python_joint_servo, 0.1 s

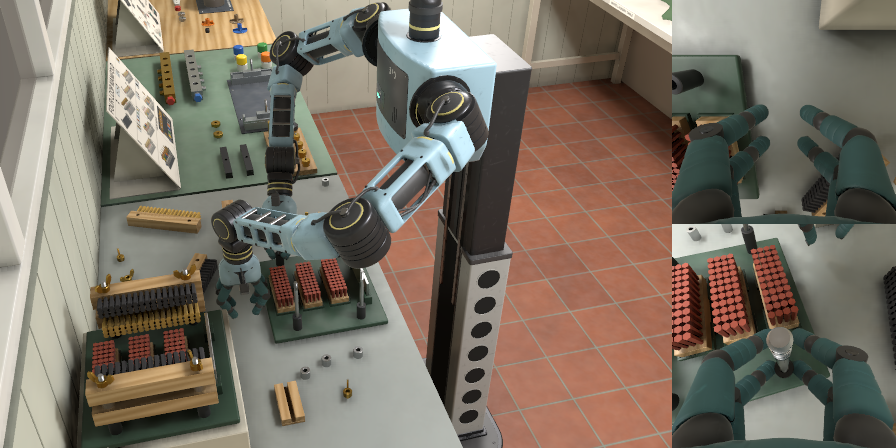R joints 57 48 -106 110 -131 19 -87, 371 -24 59, 19 67 -72, 96 -28 -1, 13, tips 19 -14 131, 19 14 131, -19 15 131, -19 -15 131. L joints 65 34 -91 86 -111 73 54, 477 142 66, 0 0 -100, 100 -3 0, 29, tips 19 23 131, 19 -23 131, -19 -23 131, -19 22 131. Torso joints 860. Base. Camera 564 1303 1115, -20 -78 -59, -97 25 -1
right.servo_j([0.993, 0.835, -1.844, 1.922, -2.279, 0.329, -1.520])
right.gripper.move(0.013)
right.move_thumb(0.019, -0.014, 0.131)
right.move_index(0.019, 0.014, 0.131)
right.move_middle(-0.019, 0.015, 0.131)
right.move_ring(-0.019, -0.015, 0.131)
left.servo_j([1.128, 0.591, -1.596, 1.506, -1.932, 1.280, 0.946])
left.gripper.move(0.029)
left.move_thumb(0.019, 0.023, 0.131)
left.move_index(0.019, -0.023, 0.131)
left.move_middle(-0.019, -0.023, 0.131)
left.move_ring(-0.019, 0.022, 0.131)
torso.move(0.860)
base.move(0.000, 0.000, 0.000)

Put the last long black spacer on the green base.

right.servo_j([0.989, 0.834, -1.841, 1.920, -2.284, 0.332, -1.517])
right.move_thumb(0.019, -0.015, 0.131)
right.move_index(0.019, 0.015, 0.131)
right.move_middle(-0.019, 0.005, 0.128)
right.move_ring(-0.019, -0.005, 0.127)
left.servo_j([1.128, 0.590, -1.596, 1.504, -1.932, 1.281, 0.946])
left.move_ring(-0.019, 0.023, 0.131)
